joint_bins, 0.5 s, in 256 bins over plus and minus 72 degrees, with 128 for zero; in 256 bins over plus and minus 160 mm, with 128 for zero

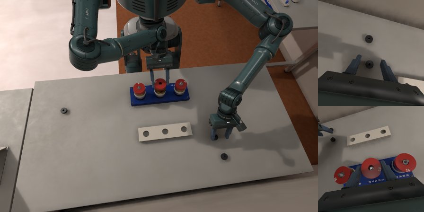R joints 87 6 -114 129 -139 98 129, 338 0 127, 63 1 -77, 0 -100 -1, 55. L joints 78 42 -102 86 -125 51 60, 601 235 62, 50 -1 -86, 0 -100 1, 56. Torso joints 467. Base. Camera 729 -79 787, -39 8 -92, 13 99 3

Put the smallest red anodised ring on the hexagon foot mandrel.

127 128 126 126 126 127 128 101 128 128 128 128 128 128 128 130 128 128 128 128
